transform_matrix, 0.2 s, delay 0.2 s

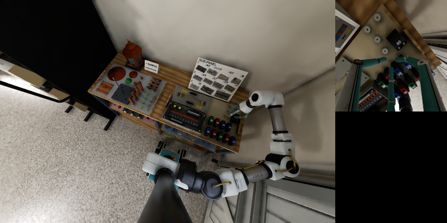R 569 -370 132, 0 1 -100, -97 -24 0, 29, tips 0 -21 199, 18 11 199, -18 11 200. Base. Camera 90 11 988, 35 14 -93, 36 -93 -1
matrix: 0.239 -0.971 -0.005 0.569 -0.971 -0.239 0.013 -0.370 -0.013 0.002 -1.000 0.132; gripper: 0.029; thumb: 0.000 -0.021 0.199; index: 0.018 0.011 0.199; middle: -0.018 0.011 0.200
base: 0.000 0.000 0.000

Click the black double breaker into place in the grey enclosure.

matrix: -0.032 -0.999 0.000 0.577 -0.999 0.032 0.006 -0.430 -0.006 0.000 -1.000 0.102; thumb: 0.000 -0.020 0.199
